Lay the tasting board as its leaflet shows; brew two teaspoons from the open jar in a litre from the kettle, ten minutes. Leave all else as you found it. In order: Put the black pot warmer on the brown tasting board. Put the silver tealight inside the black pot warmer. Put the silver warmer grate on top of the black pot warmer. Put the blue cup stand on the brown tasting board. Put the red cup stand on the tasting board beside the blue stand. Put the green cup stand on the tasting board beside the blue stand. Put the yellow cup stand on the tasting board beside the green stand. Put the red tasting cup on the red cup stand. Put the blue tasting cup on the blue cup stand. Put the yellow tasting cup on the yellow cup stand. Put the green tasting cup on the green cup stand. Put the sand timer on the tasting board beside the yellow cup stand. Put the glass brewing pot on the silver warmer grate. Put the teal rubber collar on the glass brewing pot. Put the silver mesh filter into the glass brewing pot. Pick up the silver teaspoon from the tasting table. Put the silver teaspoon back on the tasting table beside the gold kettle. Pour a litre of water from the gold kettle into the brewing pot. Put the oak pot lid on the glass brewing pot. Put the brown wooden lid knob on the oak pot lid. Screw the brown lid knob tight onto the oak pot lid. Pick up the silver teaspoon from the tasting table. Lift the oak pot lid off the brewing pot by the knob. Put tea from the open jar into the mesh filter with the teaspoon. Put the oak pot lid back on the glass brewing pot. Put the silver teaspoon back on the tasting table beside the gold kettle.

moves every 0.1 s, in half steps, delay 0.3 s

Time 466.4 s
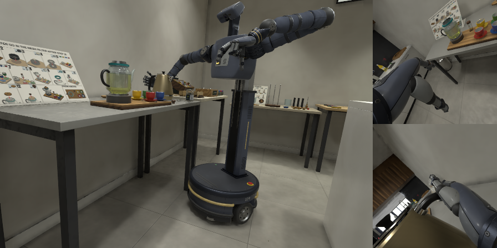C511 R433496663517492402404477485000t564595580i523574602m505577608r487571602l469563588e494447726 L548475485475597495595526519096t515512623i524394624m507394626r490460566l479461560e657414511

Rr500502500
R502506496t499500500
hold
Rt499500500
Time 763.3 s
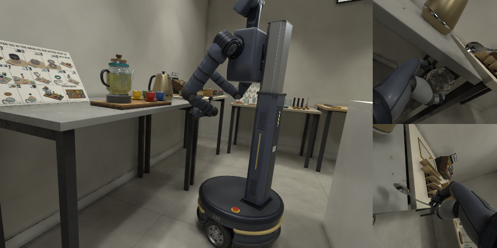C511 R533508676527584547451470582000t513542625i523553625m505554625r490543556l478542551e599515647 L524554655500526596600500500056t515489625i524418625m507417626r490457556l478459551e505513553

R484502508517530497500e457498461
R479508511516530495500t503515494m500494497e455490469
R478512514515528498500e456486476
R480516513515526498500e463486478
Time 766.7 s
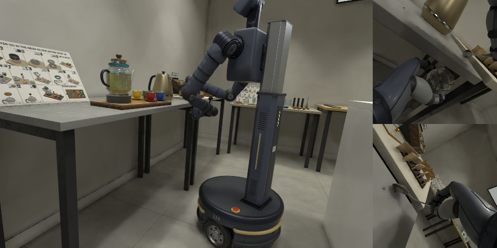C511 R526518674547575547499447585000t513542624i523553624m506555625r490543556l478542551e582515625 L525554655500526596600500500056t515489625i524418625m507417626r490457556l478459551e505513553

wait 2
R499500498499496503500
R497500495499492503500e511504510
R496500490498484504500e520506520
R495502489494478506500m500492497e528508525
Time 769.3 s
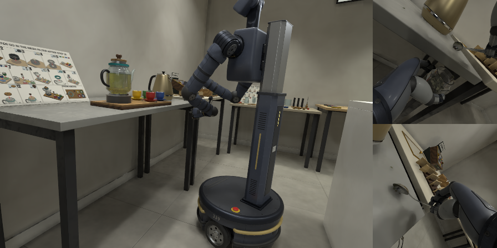C511 R523519671523584549473457586000t513542624i524552624m506554625r490543556l478542551e593519634 L524554655500526596600500500056t515489625i524418625m507417626r490457556l478459551e505513553

R498494501 L503498505
R499490503499498498500 L504498510
R500482507499496498500 L505500511502498499500
R497476511501494497500 L505500511
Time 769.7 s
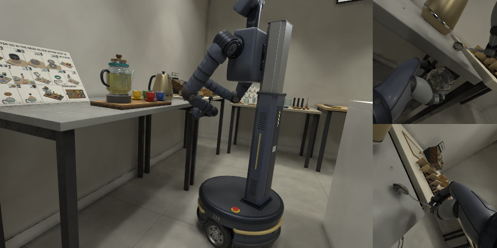C511 R523518671523584549473457586000t513542624i524552624m506554625r490543556l478542551e593519634 L524554655500526596600500500056t515489625i524418625m507417626r490457556l478459551e506513553

R488476519500486493500 L506498506
R478480526499480487500 L503498501
R469482529499474484500
R465484531499470484500 L500500500
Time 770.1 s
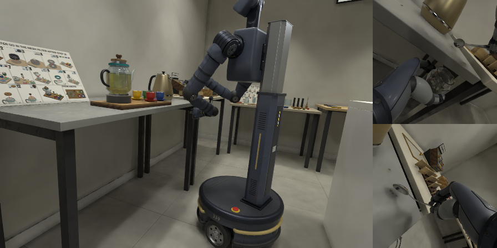C511 R523515672523584549470458586000t513542624i524552624m506554625r490543556l478542551e592518635 L525554658499526597600500501056t515489625i524418625m507417626r490457556l478459551e507513555

R465486534500468481500
R465486534500468481500e491476539
R462486533500470481500
R462486533498470482500
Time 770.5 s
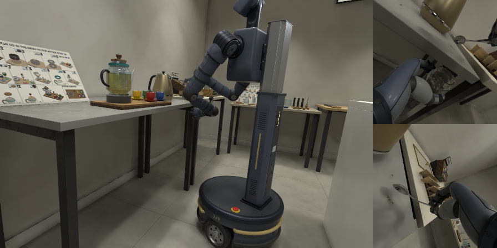C511 R515511679523581554447464577000t513542624i524552624m506554625r490543556l478542551e590513643 L526554658499526597600500501056t515489625i524418625m507417626r490457556l478459551e508513555

R464486532498468482500
R464486532500468481500
R458490531500472481500t504515495m500493497
R453494530498476482500
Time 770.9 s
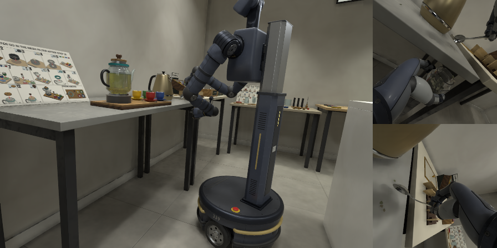C511 R507508687522578559426475562000t513542624i524552624m506554625r490543556l478542551e588507650 L526554658499526597600500501056t515489625i524418625m507417626r490457556l478459551e507514555

R447496529498478482500
R445498525498480482500
R461506517499486487500
R479514508498492494500
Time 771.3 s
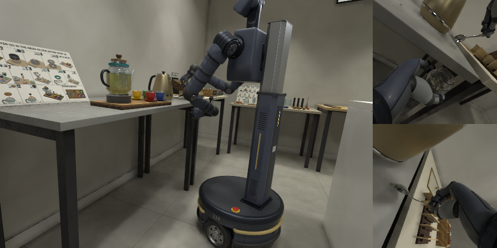C511 R499506694521575562413486547000t514542624i524553624m506554625r490543556l478542551e584502654 L526554658499526597600500501056t515489625i524418625m507417626r490457556l478459551e507514555

R492518503499496498500
R500516500
R510514496498500504500
R517510494495500508500
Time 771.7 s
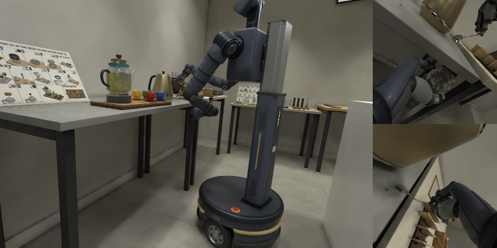C511 R490508698522574564407496537000t514542625i524553625m506554625r490543556l478542551e578496655 L526554658499526597600500501056t515489625i524418625m507417626r490457556l478459551e508514555

R524506492495500510500
R525504494495500510500e530518507
R525504494495502508500e529512512
R522504493495502508500e527508513
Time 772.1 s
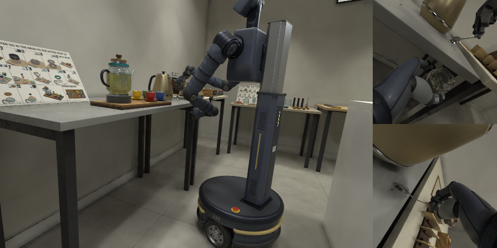C511 R492510697519576562407493537000t514542625i524553625m506554625r490543556l478542551e582500655 L526554658499526597600500501056t515489625i524418625m507417626r490457556l478459551e507514555

R514502496496500505500
hold
hold
hold
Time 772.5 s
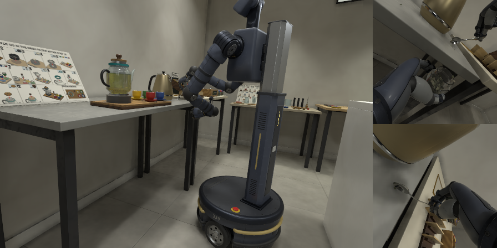C511 R497511696515579559408488538000t514542625i524553625m506554625r490543556l478542551e588502657 L526554658499526597600500501056t515489625i524418625m507417626r490457556l478459551e507514555

hold
R510502496498500504500
R520506494494500509500e528508511
R525508494489498509500e535510514
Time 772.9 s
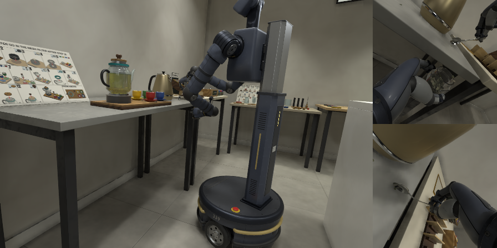C511 R497512696514580559408489538000t514542625i524553625m506554625r490543556l478542551e588502657 L526554658499526597600500501056t515489625i524418625m507417626r490457556l478459551e508514555

R524508497488496507500
R524510497488496507500
R523510495488496510500
R523510495488496510500
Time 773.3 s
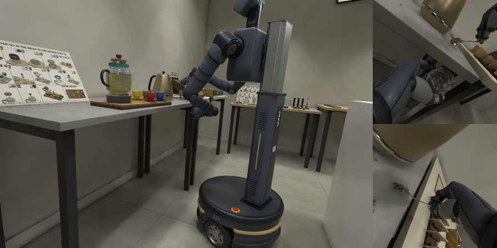C511 R500513694510583555408486538000t514542625i524553625m506554625r490543556l478542551e592503659 L526554658499526597600500501056t515489625i524418625m507417626r490457556l478459551e508514555

R521510496486496509500
R522510498486496509500
R523508495487496506500
R522506493489496502500
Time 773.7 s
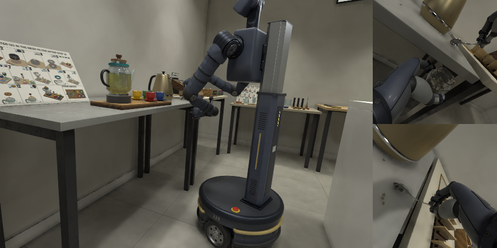C511 R505516693502589546408483536000t514542625i524553625m506554625r490543556l478542551e602508659 L526554658499526597600500501056t515489625i524418625m507417626r490457556l478459551e507514555

R521506492490496499500
R522504493491496496500
R524504492491498496500
R522504491491498496500
